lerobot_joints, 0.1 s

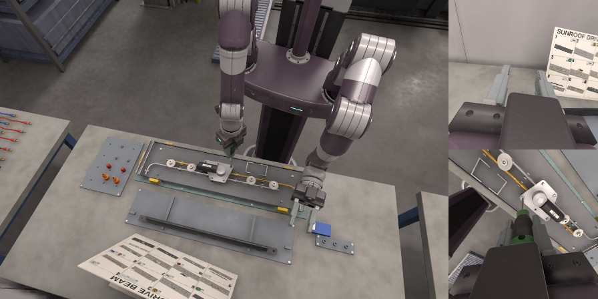R joints -19 14 35 113 0 18 -44, 342 -93 213, 0 0 -100, 90 -44 0, 31. L joints 3 37 66 88 0 -97 0, 506 214 219, 100 6 -7, 6 -100 0, 45. Torso joints 886. Base. Camera 768 104 1015, -44 -23 -87, -43 90 -2
{"right_j1.pos": -18.9, "right_j2.pos": 14.0, "right_j3.pos": 35.1, "right_j4.pos": 113.0, "right_j5.pos": -0.5, "right_j6.pos": 18.1, "right_j7.pos": -44.5, "right_grip.pos": 33, "left_j1.pos": 3.2, "left_j2.pos": 37.0, "left_j3.pos": 66.0, "left_j4.pos": 88.5, "left_j5.pos": 0.1, "left_j6.pos": -97.4, "left_j7.pos": 0.0, "left_grip.pos": 48, "t1.pos": 886.1, "forward.pos": 0.0, "left.pos": 0.0, "turn_left.pos": 0.0}

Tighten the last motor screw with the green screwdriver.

{"right_j1.pos": -18.7, "right_j2.pos": 14.0, "right_j3.pos": 35.3, "right_j4.pos": 113.0, "right_j5.pos": -0.1, "right_j6.pos": 17.8, "right_j7.pos": -18.0, "right_grip.pos": 0, "left_j1.pos": 3.2, "left_j2.pos": 37.0, "left_j3.pos": 66.0, "left_j4.pos": 88.5, "left_j5.pos": 0.1, "left_j6.pos": -97.3, "left_j7.pos": 0.0, "left_grip.pos": 48, "t1.pos": 885.9, "forward.pos": 0.1, "left.pos": 0.2, "turn_left.pos": 0.0}
